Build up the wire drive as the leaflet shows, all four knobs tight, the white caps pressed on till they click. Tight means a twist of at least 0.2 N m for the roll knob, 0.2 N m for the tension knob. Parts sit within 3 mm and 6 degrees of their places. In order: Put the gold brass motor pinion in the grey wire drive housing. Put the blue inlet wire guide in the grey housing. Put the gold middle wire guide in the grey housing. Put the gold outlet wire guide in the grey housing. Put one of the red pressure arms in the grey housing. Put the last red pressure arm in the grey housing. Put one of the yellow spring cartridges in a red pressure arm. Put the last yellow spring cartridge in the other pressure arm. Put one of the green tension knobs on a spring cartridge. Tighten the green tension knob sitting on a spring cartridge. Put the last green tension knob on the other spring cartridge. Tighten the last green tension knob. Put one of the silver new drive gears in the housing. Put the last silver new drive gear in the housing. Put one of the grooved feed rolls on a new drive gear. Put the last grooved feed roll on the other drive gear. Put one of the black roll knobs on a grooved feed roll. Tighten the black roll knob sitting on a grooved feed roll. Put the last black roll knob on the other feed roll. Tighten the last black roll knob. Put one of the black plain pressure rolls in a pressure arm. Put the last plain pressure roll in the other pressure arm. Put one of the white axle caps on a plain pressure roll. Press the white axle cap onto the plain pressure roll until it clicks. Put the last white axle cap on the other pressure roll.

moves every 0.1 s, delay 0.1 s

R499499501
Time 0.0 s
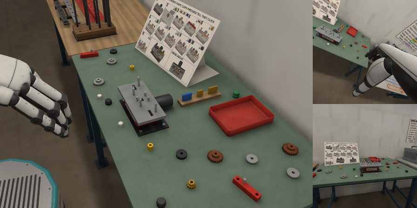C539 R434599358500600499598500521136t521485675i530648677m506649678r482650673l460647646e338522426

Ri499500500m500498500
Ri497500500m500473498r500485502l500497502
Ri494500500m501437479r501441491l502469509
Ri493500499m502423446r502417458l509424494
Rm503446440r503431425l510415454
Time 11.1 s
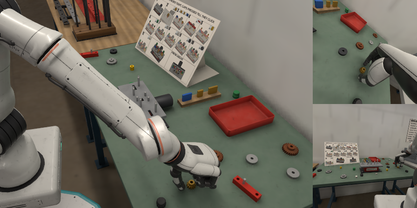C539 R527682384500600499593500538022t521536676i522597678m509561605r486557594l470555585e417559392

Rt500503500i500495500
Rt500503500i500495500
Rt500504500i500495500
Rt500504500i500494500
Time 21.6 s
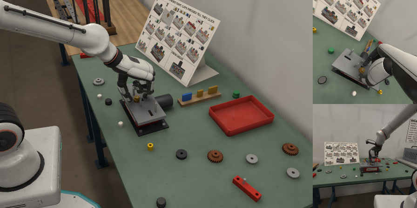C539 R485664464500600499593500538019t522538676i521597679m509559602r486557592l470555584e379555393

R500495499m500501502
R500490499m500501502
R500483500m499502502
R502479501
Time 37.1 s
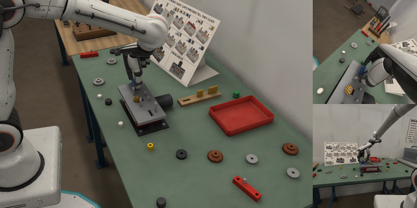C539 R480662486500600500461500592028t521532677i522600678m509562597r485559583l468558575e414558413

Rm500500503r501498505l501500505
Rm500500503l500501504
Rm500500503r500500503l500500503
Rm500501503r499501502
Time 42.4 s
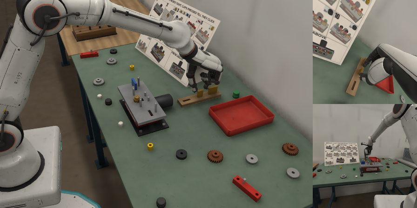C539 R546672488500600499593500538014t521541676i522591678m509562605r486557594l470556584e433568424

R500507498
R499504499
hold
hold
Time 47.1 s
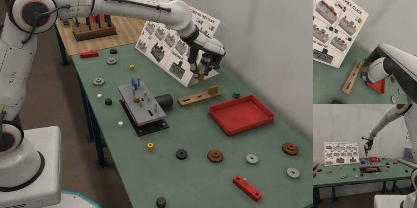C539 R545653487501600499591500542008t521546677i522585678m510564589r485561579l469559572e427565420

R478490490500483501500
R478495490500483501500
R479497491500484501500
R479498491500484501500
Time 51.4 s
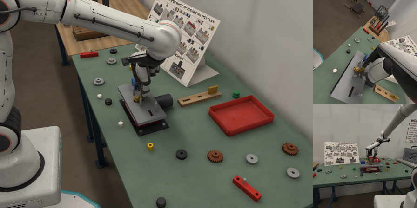C539 R488659467501600500462500593007t522546676i522586678m510564589r485561579l469559572e415558409

hold
hold
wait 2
R499500500
R499501500
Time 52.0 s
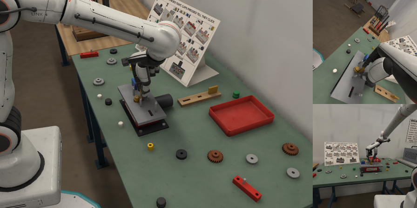C539 R488659467501600500462500593007t521546677i522585678m510564589r485561579l469559572e415558409

R499501499
R500501499
R500501499
R500501499
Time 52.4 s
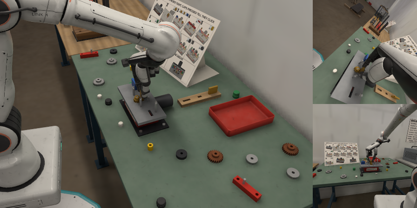C539 R488660467501600500462500593007t521546677i522585678m510564589r485561579l469559572e415558409

hold
R499500499
hold
hold
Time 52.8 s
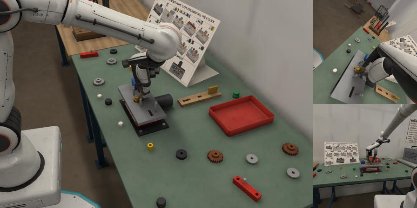C539 R488660467501600500462500593007t521546677i522585678m510564589r485561579l469559572e415558409

hold
R499501499
R499502499
R499502500
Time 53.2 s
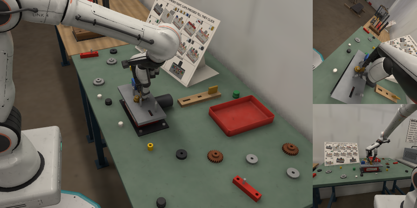C539 R488661467501600500462500593007t521546677i522585678m510564589r485561579l469559572e415558409

R500501500
R500501499
hold
R499501499
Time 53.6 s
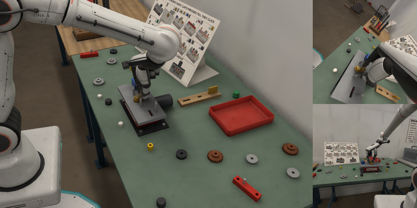C539 R488661467501600500462500593007t521546677i522585678m510564589r485561579l469559572e416558409

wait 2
Rt501509498i501491498
Rt500501500i500499500
Rt500499500i500501500
Rt500499500i500501500
Rt500498500i500502500
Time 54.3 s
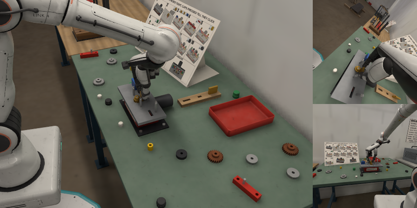C539 R488662467501600500462500593010t521544677i522587679m510564589r485561579l469559572e416558409

Rt500498500i499502500
Rt500496499i499505499m500497504r500498505l501497503
Rt500498500m500499505l500498504
Ri500503500m499499510r501496506l501497508
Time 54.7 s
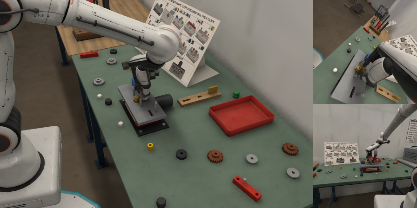C539 R488662467501600500462500593013t521542677i522589678m510563590r485560580l469559573e416558409

Rm499501507r500499507l501500505
Ri500499500m499500504r500499506l501500503
Rm500500503r500500506l500500502
Rm500500503r500500503l500500502
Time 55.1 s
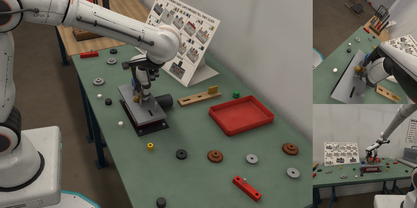C539 R488662467501600500462500593016t521541677i522593678m509563599r486557589l469557580e416558409

Rm500500503r500500503l500500502
Rm500500503l501500502
R499497499m500500503
R499493499m500500503l501499502
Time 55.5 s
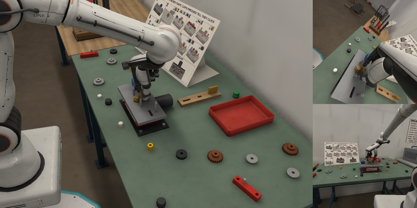C539 R488662467501600500462500593015t521541677i522593678m509562603r486557594l470556583e416558409

R500486499
R500480499
R500474499
R502469500500501500500
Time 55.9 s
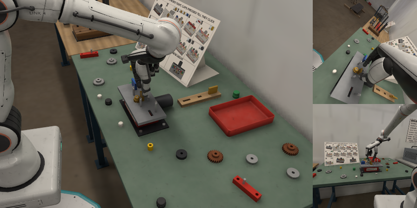C539 R488655467501600500462500593015t521541677i522592678m509562605r486557594l470555584e414558408

R508471503500506500500
R517482507500512500500
R524493509500515501500
R526500509500516500500
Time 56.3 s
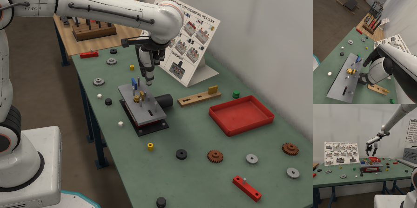C539 R494645469501600500474500596015t521541677i522592678m509562605r486557594l470555584e412557408

R526502509500517499500t501495500i500505500
R524503509501517499500t501491500i500509500
R525503510501517499500
R525503509501517498500
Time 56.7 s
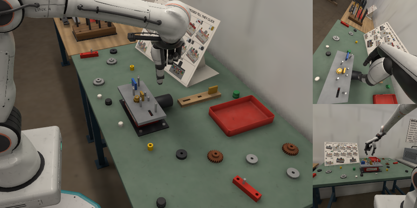C539 R505646473499600499499501600025t522534677i522599678m509562605r486557594l470555584e416558409

R525503509500517498500
R524502509501517498500
R524503509501516498500
R525503509500516498500
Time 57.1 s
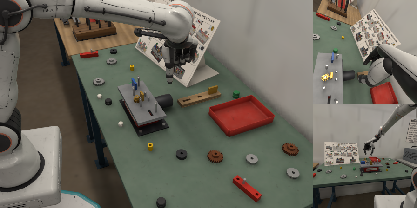C539 R517648478499600499524501597028t522532677i522601678m509562605r486557594l470555584e420560411

R525503510500517498500
R525503510501517498500
R525502509501517498500
R526502509500517498500
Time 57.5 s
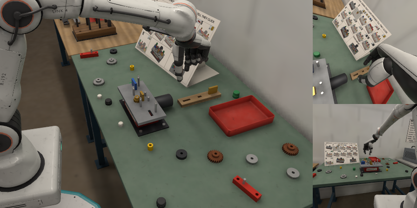C539 R528649482499600499547501588028t522532677i522601678m509562605r486557594l470555584e424562413

R525502509500517498500
R525502509500517498500
R525502509500517498500
R525502510500516498500
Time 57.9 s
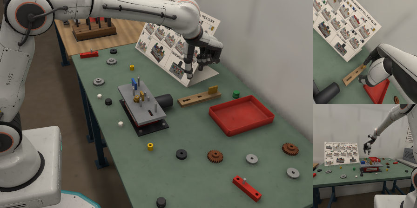C539 R540650486499600499568501573028t522532677i522601678m509562605r486557594l470555584e428564417

R525502510500517498500
R525503509500517498500
R525507509500516498500
R525514509500516498500
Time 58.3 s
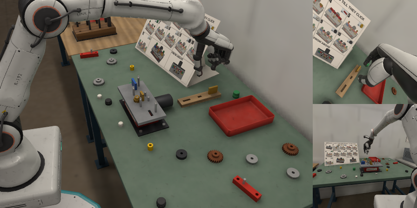C539 R552652490499600499584501554028t522532677i522601678m509562605r486557594l470555584e434568422

R520521509500514499500
R512527506499509499500
R505526502499504498500
R501523500500501498500
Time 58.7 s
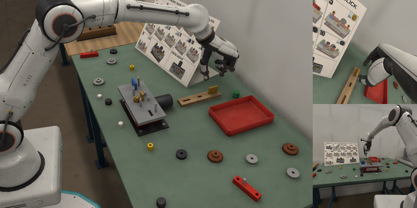C539 R559661493499600498592502538028t522532677i522601678m509562605r486557594l470555585e441575427

R500517500
R500510499
R500505499
hold
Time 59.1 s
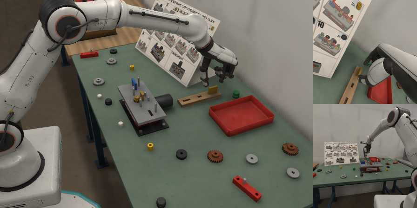C539 R560668493500600499592500538028t522532677i522601678m509562605r486557594l470555585e442576428

R499500499
hold
hold
R499501499
R499503499
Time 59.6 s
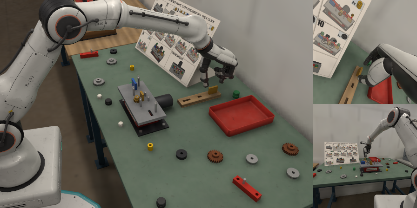C539 R560669493500600499592500538028t522532677i522601678m509562605r486557594l470555585e442576428

R499506499
R499508500
R499509500
R500508499
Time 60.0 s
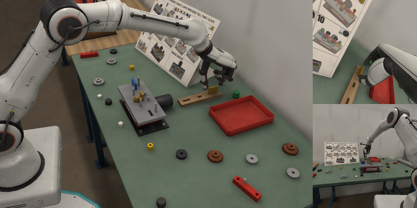C539 R560672494500600498592500538028t522532677i522601678m509562605r486557594l470555585e443577429

R500505499
R499503499
R499501500
hold
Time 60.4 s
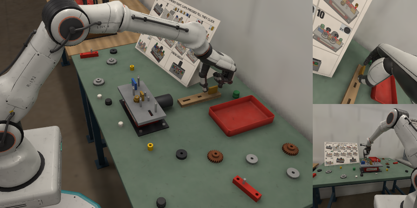C539 R560675494500600499592500538028t522532677i522601678m509562605r486557594l470555585e444578429

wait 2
Rt500507500i500496500
hold
Rt500507500i500496500
Rt499501500i499495500
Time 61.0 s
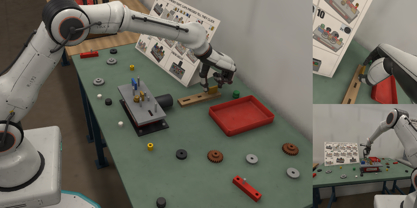C539 R560675494500600499592500538022t522537677i522599678m509562605r486557594l470555585e444578429

hold
Rt500504499i500498500
Rt501512497i501493498m500500497r500501497l500500498
Rt501518495i502486496m500499495r500500496l501500496
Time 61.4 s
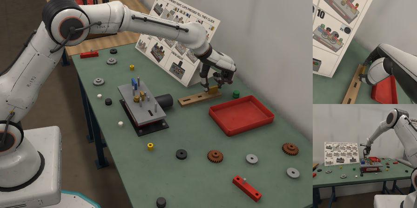C539 R560675494500600499592500538020t521537677i521596678m509562605r486557594l470555585e444578429

Rt501519495i502483495r500500496
Rm500500495r500500496l501501496
Rm500500495r500500496l501501496
Rr500501496
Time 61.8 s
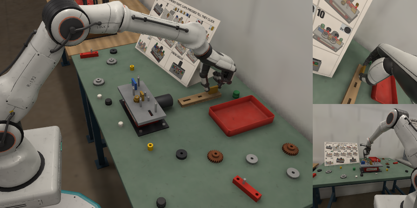C539 R560675494500600498592500538017t521540676i521596678m509561600r486557589l470556580e444578429

Rm500500496r500501496l500501497
Rm500500496r500501496l500501497
R499497499
R499494499m500501496r499501496l500501497
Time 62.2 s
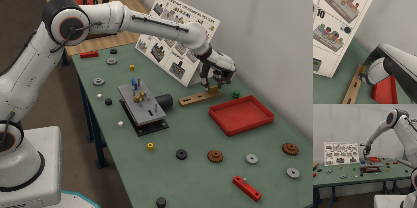C539 R560675494500600498592500538017t521540676i521596678m510562594r486558584l470557576e444578429

R499492499
R500490499
R500488499m500502499r500502499l500501499
R500487499
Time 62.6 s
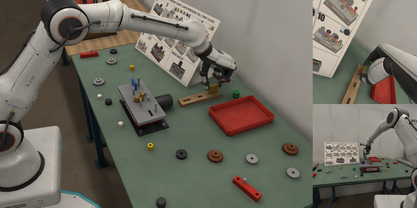C539 R560672494500600498592500538018t521540676i521596678m510563590r486558580l469558573e443577429

R499488499
R499490498r499502499
R499491498
R499493499
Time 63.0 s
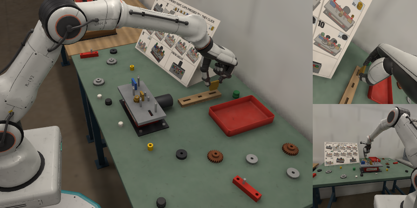C539 R560668494501600499592500538018t521540676i521596678m510564589r486560580l469559572e442576428

R499495499
R499497499
hold
hold
